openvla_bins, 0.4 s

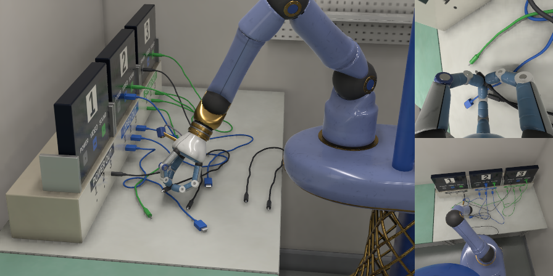R -97 126 1614, -48 87 -5, 58 36 73, 7, tips 0 -9 128, 11 5 132, -12 5 132. Base. Camera 1645, 1 -91 -42

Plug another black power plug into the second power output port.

96 128 132 122 176 161 0 128 128 128 128 128 128 128 129 128 128 128 128
